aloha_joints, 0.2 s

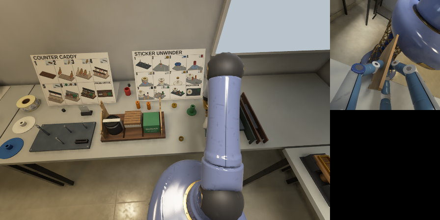R joints 5 49 -10 106 -6 79 -98, 289 -100 61, -82 -1 -57, 3 100 -5, 1, tips 0 -11 146, 6 5 144, -4 5 145. Torso joints 487. Base. Camera 14 147 744, 60 -3 -80, -5 -100 0
[0.089, 0.860, -0.166, 1.854, -0.100, 1.379, -1.712, 0.01, 0.000, -0.011, 0.146, 0.006, 0.005, 0.144, -0.004, 0.005, 0.145, 0.487, 0.000, 0.000, 0.000]

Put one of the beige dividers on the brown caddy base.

[0.089, 0.842, -0.165, 1.822, -0.101, 1.430, -1.716, 0.10, 0.000, 0.008, 0.135, -0.014, -0.008, 0.128, 0.018, -0.010, 0.126, 0.488, 0.000, 0.000, 0.000]
